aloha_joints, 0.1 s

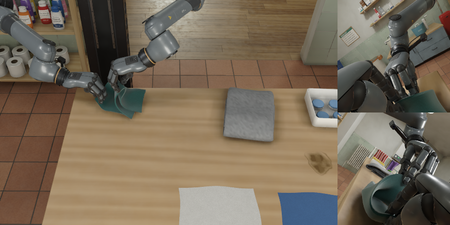R joints 30 27 -46 87 99 -37 -61, 533 81 898, 7 56 -83, 21 80 56, 0, tips 17 35 124, 24 50 125, 6 48 124, -13 48 121. L joints 26 53 -31 99 104 -58 -55, 545 140 962, 1 -32 -95, -23 92 -32, 1, tips 20 -33 125, 24 -51 125, 6 -49 124, -13 -47 121. Torso joints 758. Camera 1507 310 1803, -70 0 -71, 0 100 0
[0.457, 0.927, -0.545, 1.725, 1.813, -1.008, -0.951, 0.01, 0.020, -0.033, 0.125, 0.024, -0.051, 0.125, 0.006, -0.049, 0.124, -0.013, -0.047, 0.121, 0.519, 0.476, -0.798, 1.519, 1.723, -0.640, -1.066, 0.00, 0.017, 0.035, 0.124, 0.024, 0.050, 0.125, 0.006, 0.048, 0.124, -0.013, 0.048, 0.121, 0.758]

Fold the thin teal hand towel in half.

[0.412, 0.953, -0.452, 1.703, 1.943, -1.070, -1.035, 0.00, 0.022, -0.070, 0.107, 0.022, -0.030, 0.115, 0.006, -0.040, 0.120, -0.012, -0.048, 0.120, 0.597, 0.490, -0.856, 1.566, 1.646, -0.627, -0.882, 0.00, 0.021, 0.067, 0.108, 0.022, 0.030, 0.115, 0.006, 0.040, 0.120, -0.012, 0.048, 0.121, 0.758]
